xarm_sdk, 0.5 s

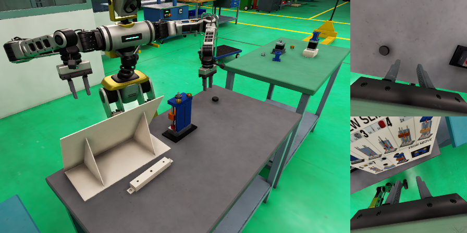R 377 -367 293, 14 0 -99, 0 -100 0, 40. L 390 310 135, 10 2 -100, 21 -98 0, 44. Base. Camera 1233 -534 703, -68 49 -55, 59 81 0
right.set_servo_cartesian([376.7, -366.5, 292.7, -179.9, -8.0, 0.2])
right.set_gripper_position(306)
left.set_servo_cartesian([389.6, 310.2, 134.7, -179.9, -5.6, 11.9])
left.set_gripper_position(340)
base.move(0.0, 0.0, 0.0)

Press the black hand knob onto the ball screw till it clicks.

right.set_servo_cartesian([376.8, -366.5, 292.8, -180.0, -8.0, 0.3])
left.set_servo_cartesian([368.8, 402.2, 79.9, -180.0, -0.6, 11.8])
